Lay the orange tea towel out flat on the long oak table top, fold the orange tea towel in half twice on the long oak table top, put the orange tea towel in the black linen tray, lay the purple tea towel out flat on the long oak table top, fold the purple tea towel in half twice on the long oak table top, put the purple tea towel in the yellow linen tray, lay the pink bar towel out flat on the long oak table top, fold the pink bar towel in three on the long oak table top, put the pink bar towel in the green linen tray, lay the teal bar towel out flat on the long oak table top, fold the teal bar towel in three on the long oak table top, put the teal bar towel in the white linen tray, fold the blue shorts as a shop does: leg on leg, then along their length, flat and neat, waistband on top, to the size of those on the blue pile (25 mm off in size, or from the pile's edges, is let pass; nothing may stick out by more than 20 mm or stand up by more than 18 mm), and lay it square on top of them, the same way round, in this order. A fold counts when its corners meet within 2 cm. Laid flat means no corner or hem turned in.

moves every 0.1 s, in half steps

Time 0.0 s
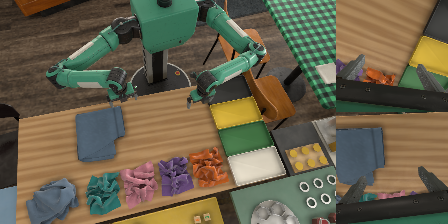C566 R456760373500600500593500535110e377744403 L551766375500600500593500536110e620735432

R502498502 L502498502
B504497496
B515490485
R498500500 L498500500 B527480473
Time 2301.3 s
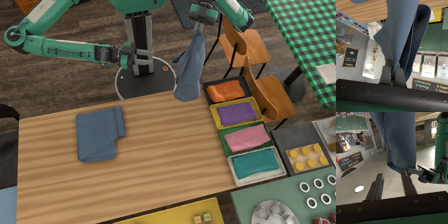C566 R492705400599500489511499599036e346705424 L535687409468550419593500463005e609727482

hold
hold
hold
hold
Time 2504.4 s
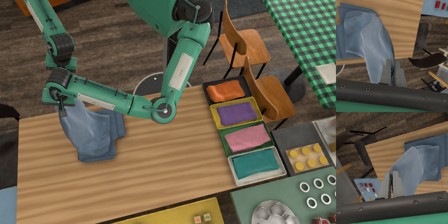C566 R391722385465593493593536510005e366653469 L396721345464593493407464490005e502702338

R533474507498502502500 L529472507498502500500
R531474509 L529470509
R529474509e509482491 L529470509500502502500
R529474509500502500500 L527472509500502502500
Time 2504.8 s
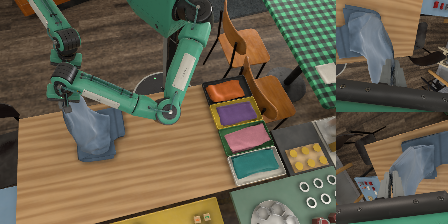C566 R397717386464593492592537509005e368649468 L402716347463593493408463491005e506701336

R533476511500502502500 L529476509
R535480511500502502500 L533480509
R533480511 L533480509498502502500
R531480511 L531480511
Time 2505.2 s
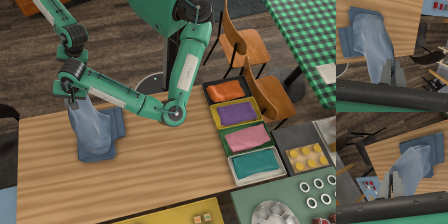C566 R404713388463593493592538508005e370646466 L409712348463592492408462492005e511700334

R531480511498502502500 L531480511
R533482511 L531480513500502502500
R533480513 L533480511
R533480513500500502500 L533478511
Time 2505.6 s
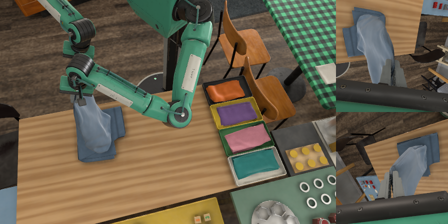C566 R411709390462592492592539507005e371644464 L416708350461592492408461493005e516700333

R533480511500502502500 L533478511
R535482510 L533480511
R535482510e516484485 L533480511500502502500
R533484511500500502500 L533480511
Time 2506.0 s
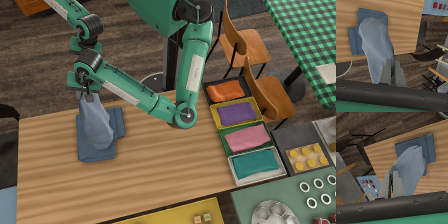C566 R418705391461592492592539506005e374641461 L422704352461592492409460494005e521699331

R533482511498502502500 L533478513498502502500
R533482511 L531480513
R535488513500500502500 L531488513
R535496513 L531496511
